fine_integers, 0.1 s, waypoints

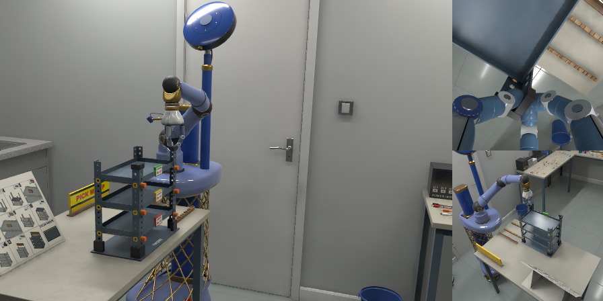R 525 240 357, 6 6 -100, -100 -6 -6, 2, tips 0 -13 145, 5 5 144, -5 5 145. Base. Camera 2270 1067 738, -93 -32 -20, -33 94 3
52507,24013,35710,-22230,20968,48,182,0,-1304,14533,450,527,14373,-483,473,14483,0,0,0

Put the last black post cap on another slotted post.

52523,24040,35392,-22278,20924,6,3271,0,1536,12585,-2441,-1438,11481,2532,-1503,11345,-26,45,0
